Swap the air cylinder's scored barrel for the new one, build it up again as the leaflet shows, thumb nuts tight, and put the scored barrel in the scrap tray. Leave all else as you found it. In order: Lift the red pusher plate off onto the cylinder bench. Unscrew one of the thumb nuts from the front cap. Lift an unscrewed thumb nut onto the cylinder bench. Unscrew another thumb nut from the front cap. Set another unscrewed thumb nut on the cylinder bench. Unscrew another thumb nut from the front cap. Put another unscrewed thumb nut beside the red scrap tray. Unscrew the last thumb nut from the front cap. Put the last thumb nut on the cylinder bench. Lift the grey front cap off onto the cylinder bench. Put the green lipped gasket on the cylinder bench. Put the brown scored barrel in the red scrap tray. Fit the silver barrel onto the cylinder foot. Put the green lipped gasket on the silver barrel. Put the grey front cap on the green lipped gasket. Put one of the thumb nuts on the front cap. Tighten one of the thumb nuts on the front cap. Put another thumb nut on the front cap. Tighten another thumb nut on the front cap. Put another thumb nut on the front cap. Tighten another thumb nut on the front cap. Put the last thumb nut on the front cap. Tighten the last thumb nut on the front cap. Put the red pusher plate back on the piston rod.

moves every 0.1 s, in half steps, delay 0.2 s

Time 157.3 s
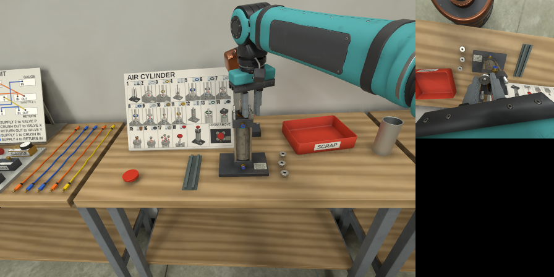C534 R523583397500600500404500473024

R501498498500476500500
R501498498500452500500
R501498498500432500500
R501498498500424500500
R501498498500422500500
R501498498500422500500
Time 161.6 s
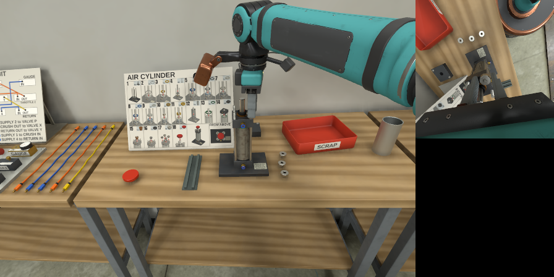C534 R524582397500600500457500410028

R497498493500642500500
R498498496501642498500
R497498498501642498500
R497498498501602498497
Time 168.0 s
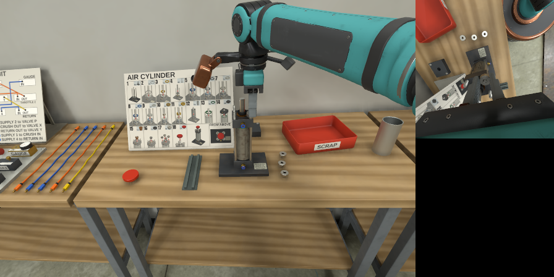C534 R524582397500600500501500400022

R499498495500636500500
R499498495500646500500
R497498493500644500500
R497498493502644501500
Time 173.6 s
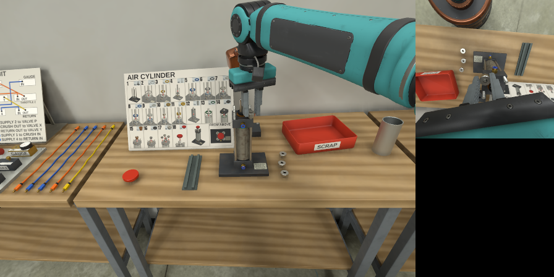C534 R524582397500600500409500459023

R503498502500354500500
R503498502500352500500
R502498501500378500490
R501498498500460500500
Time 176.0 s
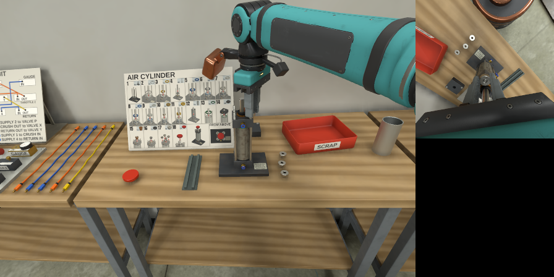C534 R524581397500600500455500411022

R501498498
R501498498500496500500
hold
hold
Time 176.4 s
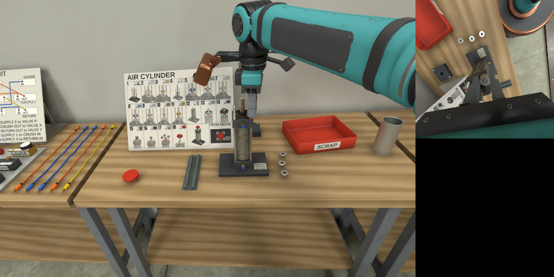C534 R524581397500600500476500403022

R500498500500454500500
R500498500500424500490
R500498500500462500500
R500498496500538500510
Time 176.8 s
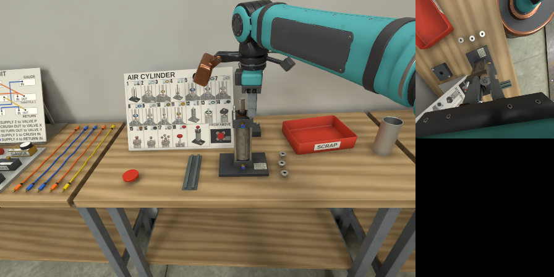C534 R524581397500600500488500401022

R500498496500606500506
R500498493500636500500
R499498495500644500500
R499498495500644500500
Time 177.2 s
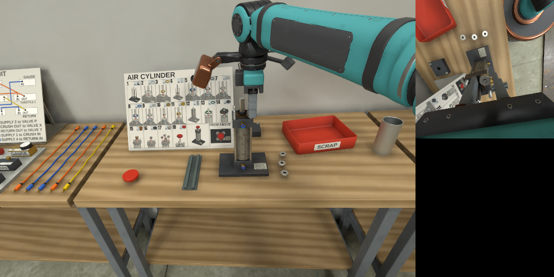C534 R524582397500600500470500405028

R496498495500644500500
R496498495500642500500
R496496495501642498500
R497496498501638498497
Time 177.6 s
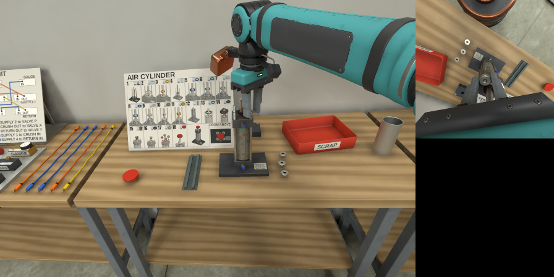C534 R524582397500600499410499456028

R499496497501578498500
R501498498500492500490
R504498498500416500500
R505498499500376500500
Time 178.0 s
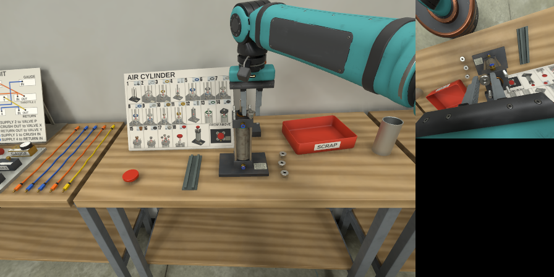C534 R523581396500600500402500518024

R504498500502362501500
R504498500502360501494
R503498502500358500500
R503498502500356500500
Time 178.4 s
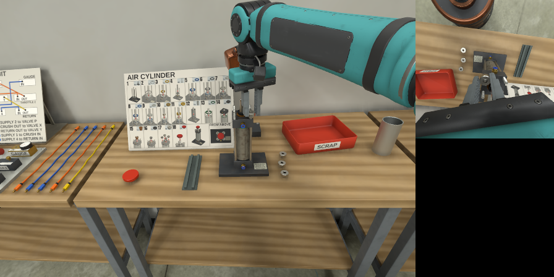C534 R524581396500600500411500455022

R503498502500352500500
R502498504499352502500
R501498503499392502490
R501498498499480502500
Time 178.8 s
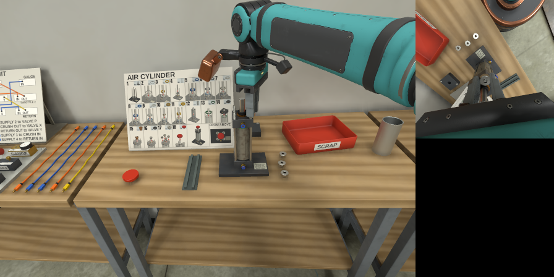C534 R524581397500600500471500404022

R500498496500566500510
R499498495500620500506
R499498495500640500500
R499498495500644500500
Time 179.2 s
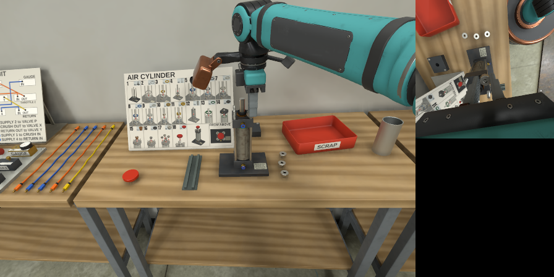C534 R524581397500600500481500402032

R497498493502644501500
R497498493502644501500
R496498495500642500500
R497498498500642500500
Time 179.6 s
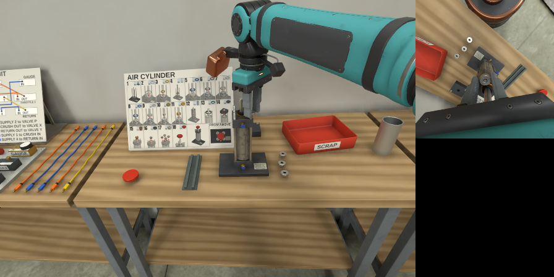C534 R524581397500600500416500445028

R497498498500622500497
R499498497501546498500
R502498497501460498493
R504498498501396498500
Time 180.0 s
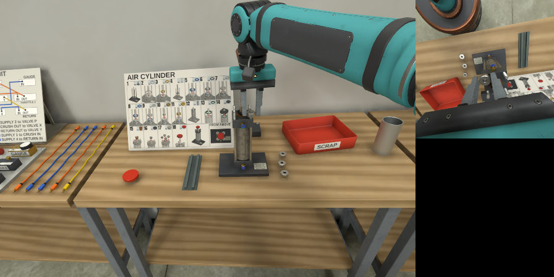C534 R523581397499600500401499516025

R504498500500368500500
R504498500500360500500
R504498500500358500494
R503498502500356500500
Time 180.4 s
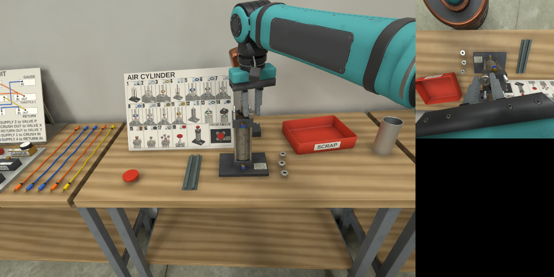C534 R524581396500600500406500466023

R503498502499354502500
R502498504499352502500
R501498503499358502490
R500498500500426500500
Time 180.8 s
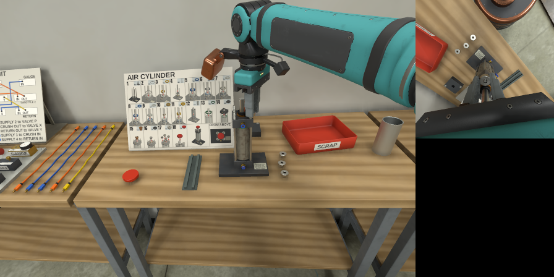C534 R524581397500600500459500409022

R499498497500516500510
R500498496499594502506
R499498495499632502500
R499498495500644500500
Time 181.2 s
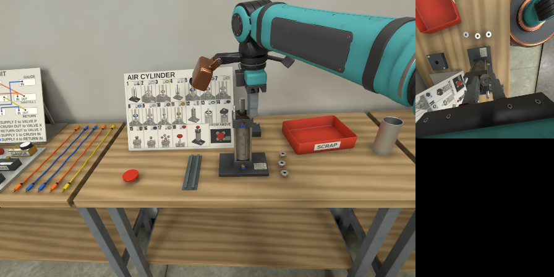C534 R524581397500600500492500400032

R499498495500644500500
R499498495500644500500
R499498495500642500500
R496498495501642498500
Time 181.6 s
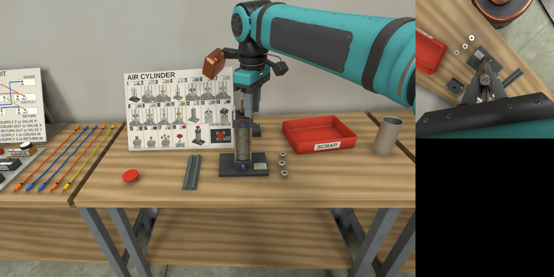C534 R524581397500600499424500435028

R495498497501642498500
R497498498501594498497
R501498498500510500500
R504498498500430500493
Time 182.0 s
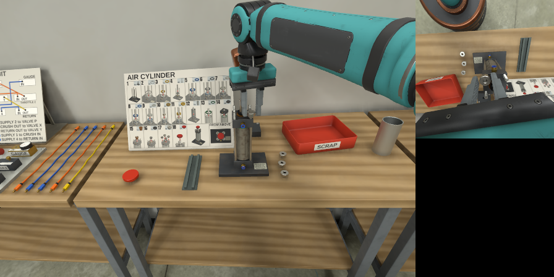C534 R523581396500600500400500509026

R505498499500382500500
R505498499502364501500
R504498500502358501500
R504498500500358500494
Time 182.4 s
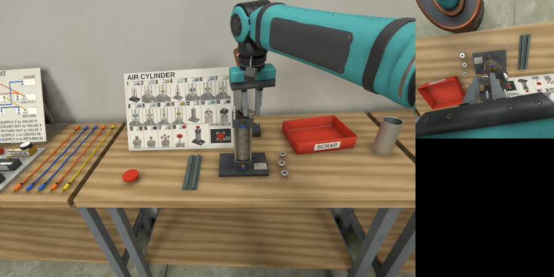C534 R524581396500600500403500477023

R503498502500354500500
R503498502500354500500
R502498504500352500500
R501498503500380500490
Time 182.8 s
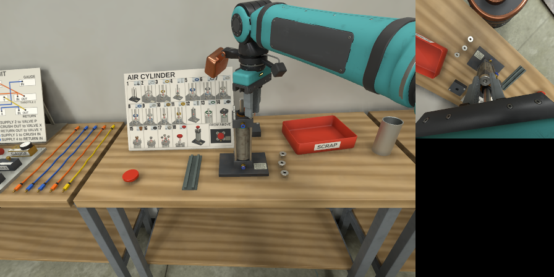C534 R524581397500600500449500414022

R500498500500462500500
R500498496500550500510
R500498496500612500506
R499498495500638500500
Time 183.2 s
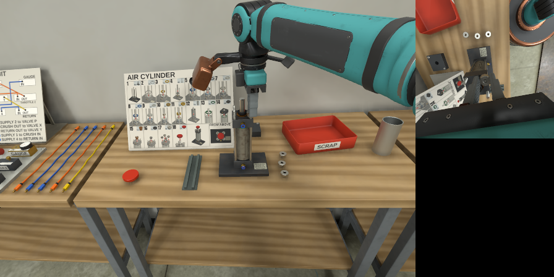C534 R524581397500600500499500400022

R499498495500644500500
R497498493502644501500
R497498493502644501500
R496498495500642500500
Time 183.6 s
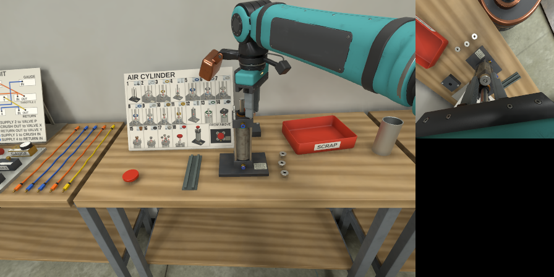C534 R524581397500600499432500427028

R498498496500642500500
R497498498500632500497
R499498497501562498500
R501496498501476498493
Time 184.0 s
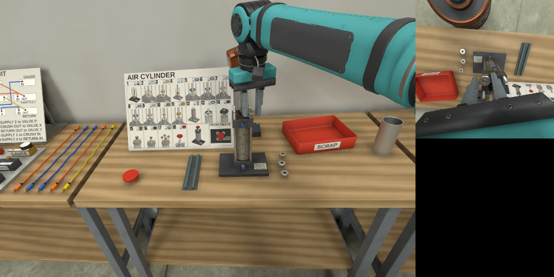C534 R523582396499600500400499498028

R504498498501406498500
R505498499500372500500
R504498500500360500500
R504498500500358500494
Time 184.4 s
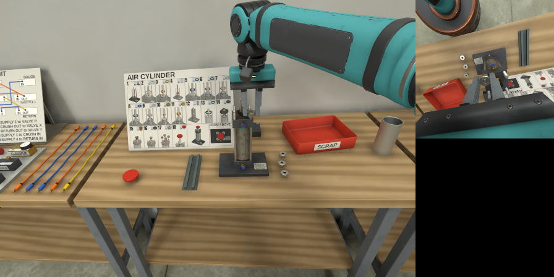C534 R524581396500600500401500489023

R503498502500356500500
R503498502499354502500
R502498501499380502500
R502498501499426502500
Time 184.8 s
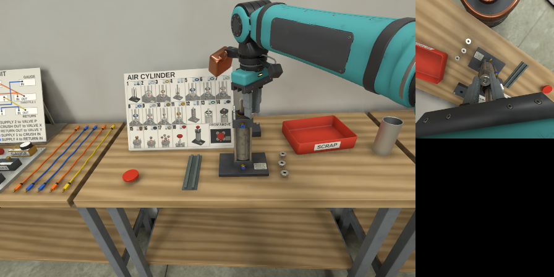C534 R524581397500600500438500421022

hold
R501498498500490500500
hold
hold
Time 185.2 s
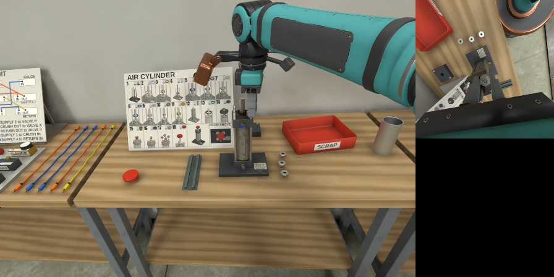C534 R524581397500600500476500403022

R500498500500454500500
R500498500500422500490
R500498500500462500500
R499498497500538500510
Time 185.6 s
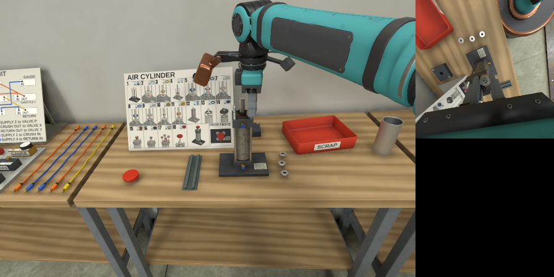C534 R524581397500600500487500401022

R499498495500606500506
R500498493500636500500
R500498493500644500500
R499498495502644501500
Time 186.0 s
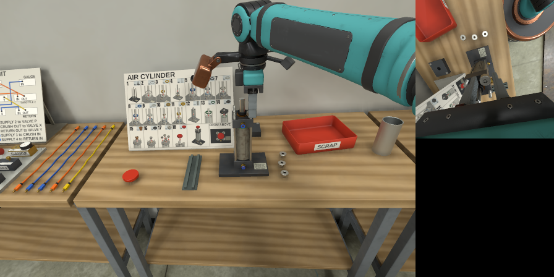C534 R524581397500600500470500405028

R498498496502644501500
R496498495500642500500
R496496495500642500500
R497496498500638500497
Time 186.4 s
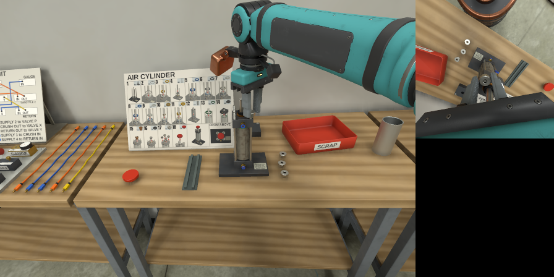C534 R524582397500600500410500456028

R498498499501578498500
R501498498501494498492
R504498498501416498500
R504498498500376500500
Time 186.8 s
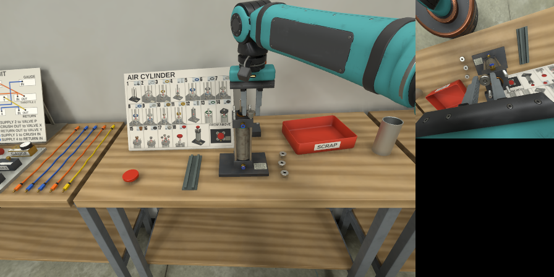C534 R523581396500600500402500518024

R505498499500362500500
R504498500500358500494
R504498500500356500500
R503498502500356500500
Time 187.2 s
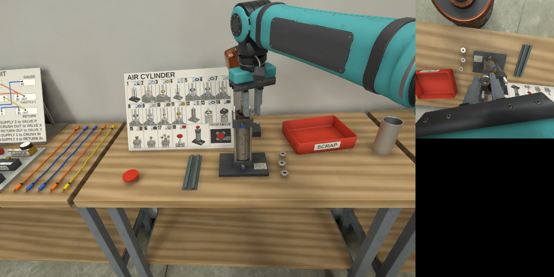C534 R524581397500600500411500455023

R503498502500354500500
R502498504500352500500
R502498501499392502490
R501498498499480502500
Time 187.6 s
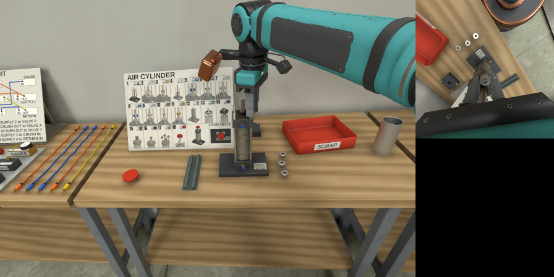C534 R524581397500600500471500404022

R500498496500566500510
R499498495500620500506
R499498495500640500500
R499498495500644500500
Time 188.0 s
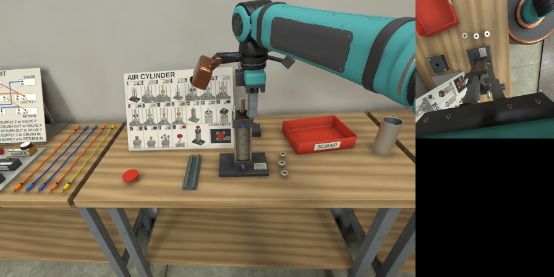C534 R524581397500600500481500402032

R499498495500644500500
R497498493500644500500
R496498495500642500500
R495498497500642500500
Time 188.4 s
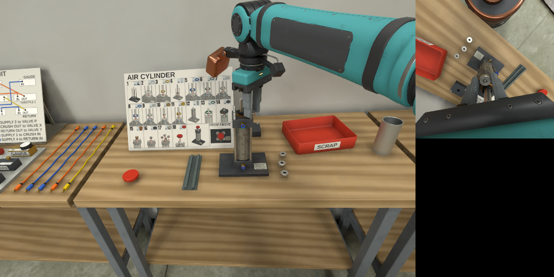C534 R524581397500600499416500445028

R497498498501622498497
R499498497501546498500
R504498498501460498493
R505498499500396500500
